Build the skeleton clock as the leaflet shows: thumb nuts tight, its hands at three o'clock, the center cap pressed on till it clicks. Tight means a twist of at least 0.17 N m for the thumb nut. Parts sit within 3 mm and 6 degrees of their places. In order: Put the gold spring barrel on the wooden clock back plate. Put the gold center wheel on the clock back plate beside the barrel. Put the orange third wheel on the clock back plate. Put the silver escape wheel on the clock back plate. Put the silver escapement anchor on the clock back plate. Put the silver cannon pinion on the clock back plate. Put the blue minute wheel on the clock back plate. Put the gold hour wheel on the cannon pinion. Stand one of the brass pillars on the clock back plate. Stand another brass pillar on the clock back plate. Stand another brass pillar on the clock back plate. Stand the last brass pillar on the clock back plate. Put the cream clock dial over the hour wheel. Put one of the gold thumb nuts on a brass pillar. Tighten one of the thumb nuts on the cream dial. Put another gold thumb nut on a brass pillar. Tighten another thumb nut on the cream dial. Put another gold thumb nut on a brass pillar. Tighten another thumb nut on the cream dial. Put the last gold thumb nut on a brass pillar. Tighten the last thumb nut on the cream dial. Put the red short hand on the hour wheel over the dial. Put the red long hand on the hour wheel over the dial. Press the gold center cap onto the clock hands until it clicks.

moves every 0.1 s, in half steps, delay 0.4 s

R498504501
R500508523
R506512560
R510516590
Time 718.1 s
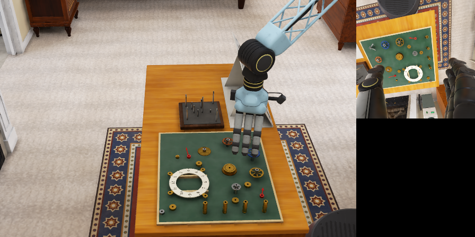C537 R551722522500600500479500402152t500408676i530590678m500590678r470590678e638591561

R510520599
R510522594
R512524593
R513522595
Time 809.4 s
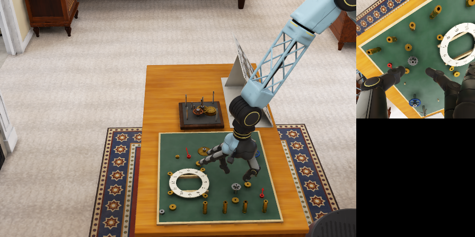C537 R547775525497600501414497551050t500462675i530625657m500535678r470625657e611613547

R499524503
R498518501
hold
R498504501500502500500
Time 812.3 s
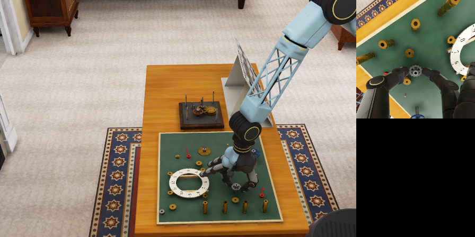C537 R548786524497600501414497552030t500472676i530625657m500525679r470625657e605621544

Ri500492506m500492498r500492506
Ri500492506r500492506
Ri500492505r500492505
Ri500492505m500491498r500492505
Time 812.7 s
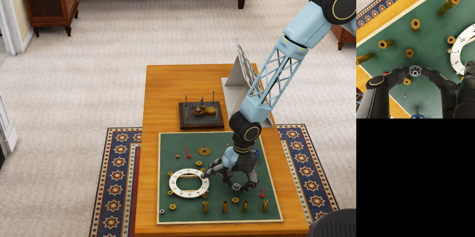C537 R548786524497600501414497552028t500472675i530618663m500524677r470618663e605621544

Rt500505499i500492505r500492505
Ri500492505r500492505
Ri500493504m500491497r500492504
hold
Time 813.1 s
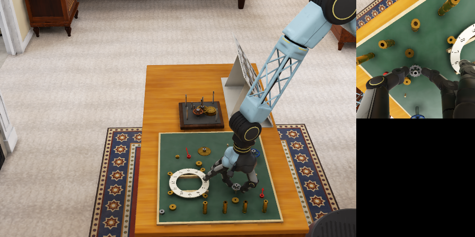C537 R548786524497600501414497552028t500473675i530607670m500524678r470607670e605621544

R498500501r500496502
R498496501i500498501r500496501
R498492501
R498492501
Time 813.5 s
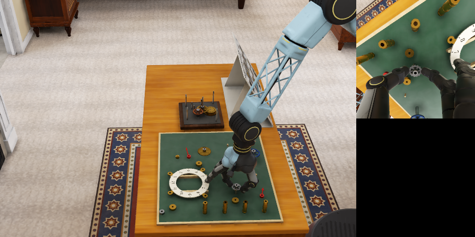C537 R548786524497600501414497552028t500472676i530599675m500524678r470598675e605621544

R498492501
R498492501
R498492501
R497492502
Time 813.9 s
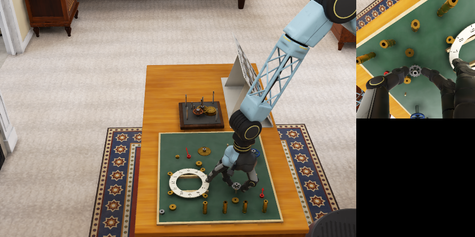C537 R548785524497600501414497551028t500472676i530598675m500523678r470594676e606619545

R497494502
hold
hold
R497502499
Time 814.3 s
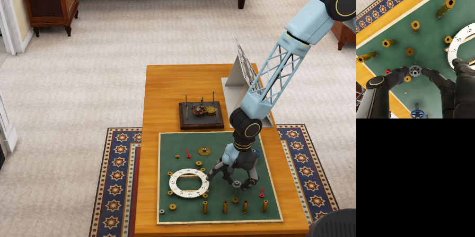C537 R548782524497600501414497551028t500472676i530598675m500523678r470594676e607618545

hold
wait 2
R497488507
R494474513
R492464519
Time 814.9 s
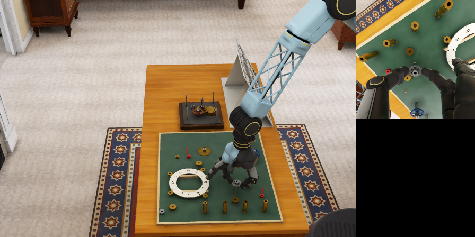C537 R548782524497600501414497552028t500472676i530598675m500523678r470594676e607618545

R491468524
R479474550
R468482582
R462486604e507490570
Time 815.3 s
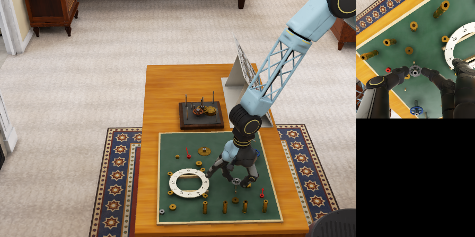C537 R547778525497600501414497552028t500472676i530598676m500523678r470594676e609615547

R463484606
R464482603
R461482603
R461484603
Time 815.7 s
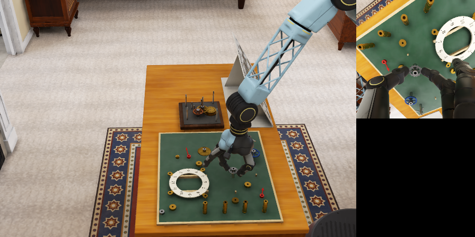C537 R543773537497600502414497551028t500472676i530598676m500523678r470594676e610613557

R462486604
R464484603
R464484603
R465482601
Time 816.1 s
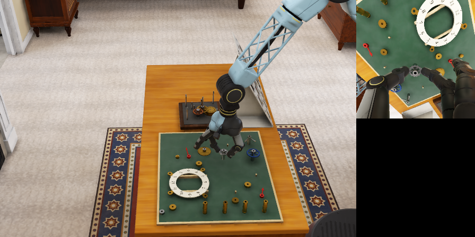C537 R535768558497600501414497551028t500472676i530598676m500523678r470594676e610614570

R466484599
R466484599
R464486599
R467490597
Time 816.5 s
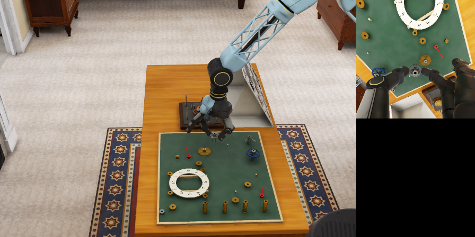C537 R528765578497600501414497551028t500472676i530598676m500523678r470594676e610616581

R477498593e509510550
R481504593
R481506593
R481508589
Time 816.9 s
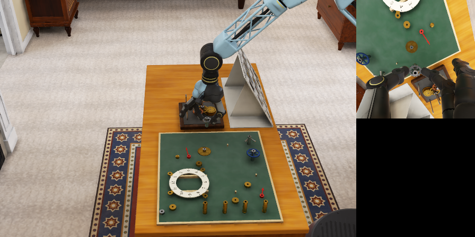C537 R521760600497600501414497551028t500472676i530598676m500523678r470594676e609620590

R483510587
R481508589
R481508589
R480506587
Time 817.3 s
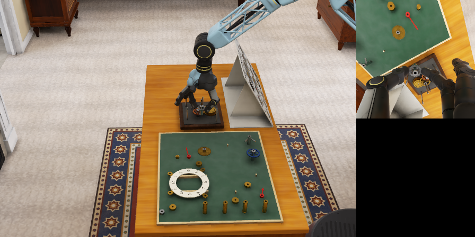C537 R518761616497600501414497551028t500472676i530598676m500523678r470594676e608626600

R482506583
R487512557
R494522525
R497528502
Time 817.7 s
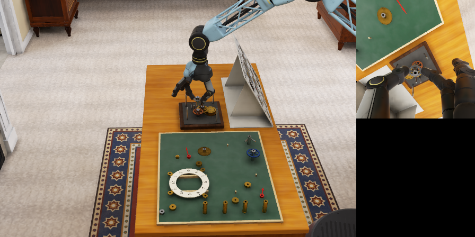C537 R514762636497600501414497551028t500472676i530598676m500523678r470594676e607633608

R496528500
R497526502
R497524502
R496516500
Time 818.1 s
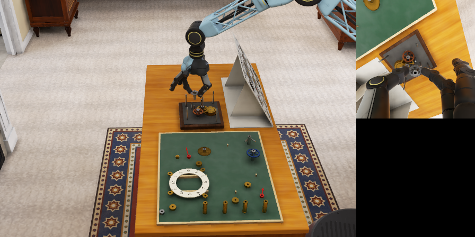C537 R513765643497600501414497552028t500472676i530598676m500523678r470594676e606637612

R496510500
hold
hold
R499506503
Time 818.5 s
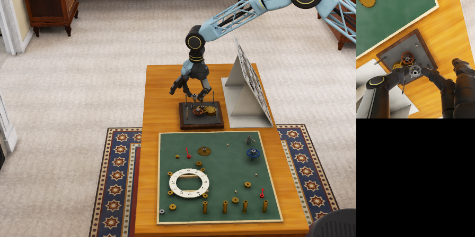C537 R512768643497600501414497551028t500472676i530598676m500523678r470594676e605640612

R498510504498502501500
R498512504
R497510502497502499500
R496510500497502499500
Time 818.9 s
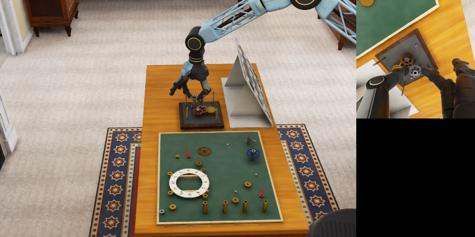C537 R512769643497600501414497552028t500472676i530598676m500523678r470594676e605640612

R497510502496504500500
hold
hold
hold
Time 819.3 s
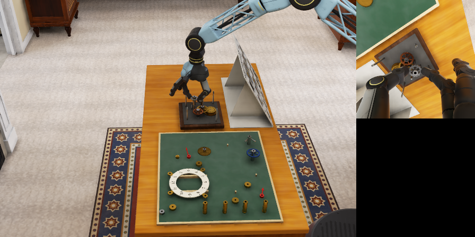C537 R512770643497600500415498553028t500472676i530598676m500523678r470594676e604641614

hold
R497504502
hold
R497506502
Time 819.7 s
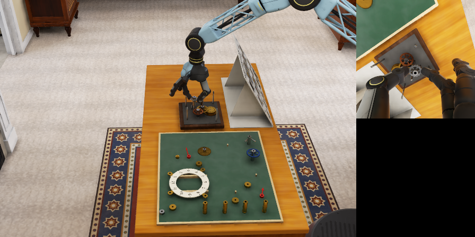C537 R512771643497600498416498554028t500472676i530598676m500523678r470594676e605642614

R498508501
R498510501
R498510501
R498510501
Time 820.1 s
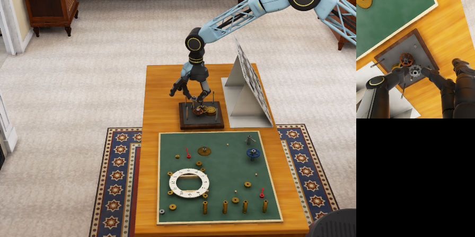C537 R512771644497600498416498554028t500472676i530598676m500523678r470594676e604642615

R498510501
R498510501
hold
Rt500506498m500493498
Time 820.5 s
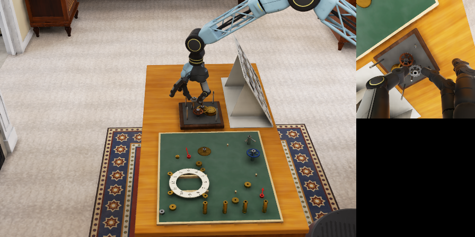C537 R512772644497600498416498554028t500472676i530598676m500523678r470594676e604643615

hold
hold
R497510499
R496514498
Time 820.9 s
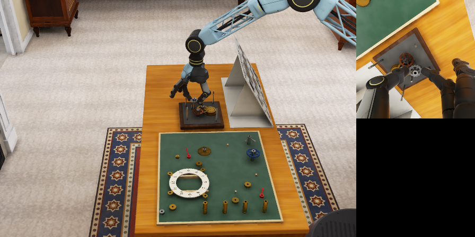C537 R512773644497600498416498554028t500472676i530598676m500523678r470594676e604643615

R496516498
R496514500
R497516502
R497518502
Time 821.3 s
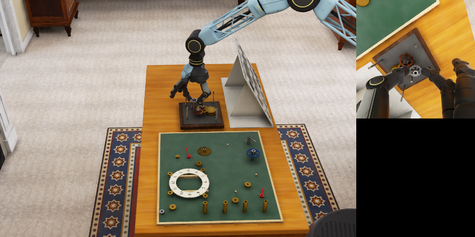C537 R512774644497600498416498554028t500473675i530598676m500524678r470594676e604644615

R497518499
R497516499
hold
R497508502
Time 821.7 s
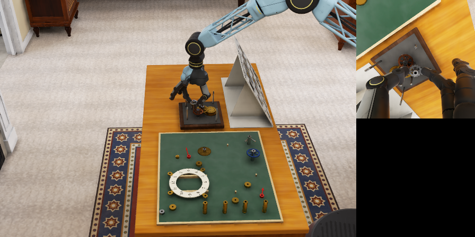C537 R512777644497600498416498554028t500473675i530598676m500524678r470594676e603645615

hold
hold
Rt500503499m500496499
Rt500501500m500500501
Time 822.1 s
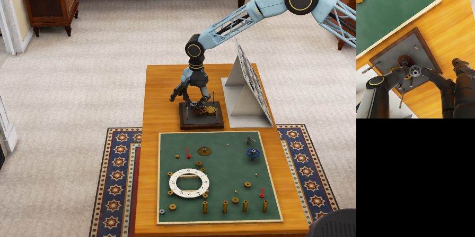C537 R512778643497600498416498554028t500473675i530598676m500524678r470594676e603646615

Rt500499500m500501500
hold
Rt500499500m500501499
Rt500498500i500502499m500502499r500502499
Rt500495500i500503498m500505500r500504498
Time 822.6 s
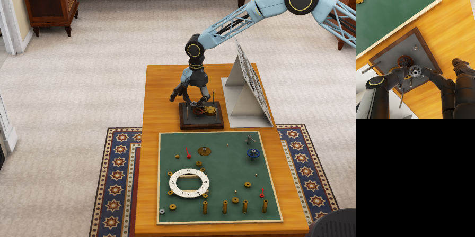C537 R512778644497600498416498554029t500472675i530598676m500525679r470594676e603646615

Rt500494500m500504500
Ri500502499
Rt500495501r500501500
Rt500497501i500504498m500501500r500504499
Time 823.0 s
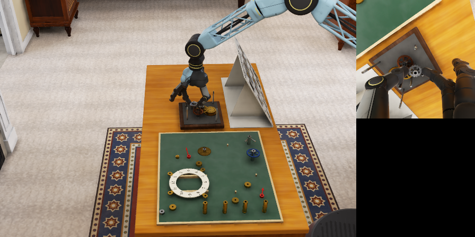C537 R512778644497600498416498554032t500471675i530598675m500526678r470595675e603646615

Rt500501500i500513492r500515492
Rt500502500i500516490r500519488
Ri500514490r500518488
Ri500511491r500512491
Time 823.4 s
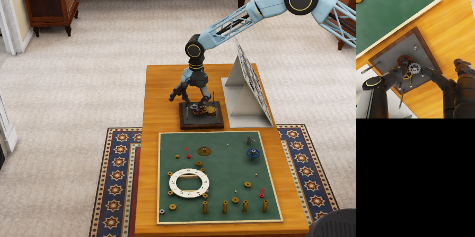C537 R512779644497600498416498554041t500465675i530602673m500530678r470599674e603646615

Ri500508493r500507494
R497494499r500504496
R497484499
R496476500r500502499
